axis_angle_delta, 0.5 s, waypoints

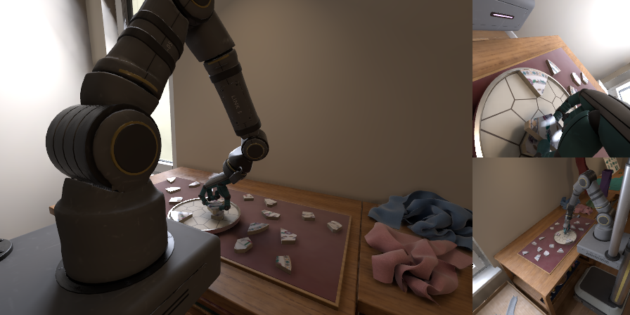R 353 44 825, 0 0 -100, -5 100 0, 17, tips 14 19 90, 14 59 92, 5 38 53. Base. Camera -102 -285 1096, 84 49 -22, 50 -86 1

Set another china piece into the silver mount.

position: -3.9 -1.3 -0.5; rotation: 0.01 0.05 1.00 11.6; gripper: 0.2; thumb: 0.0 0.6 -0.2; index: 0.1 -0.6 -0.2; middle: 0.0 0.0 0.0
base: 0.0 0.0 0.0
